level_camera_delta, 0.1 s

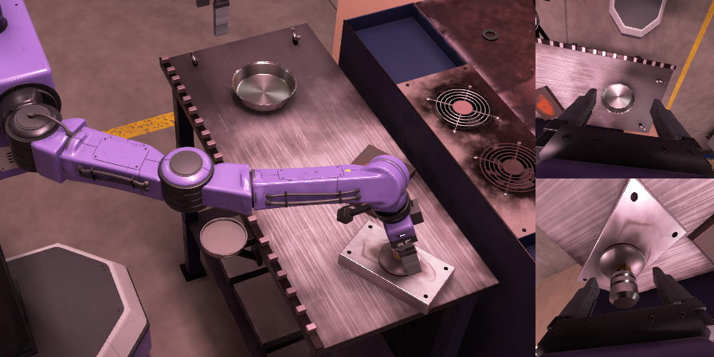R 298 1282 987, 34 94 5, -15 0 99, 94. L -87 1094 1443, 0 100 0, -40 0 92, 94. Camera 1358, 2 74 67, 100 -3 0

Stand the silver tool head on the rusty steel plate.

R500500500500500500500 L500500500
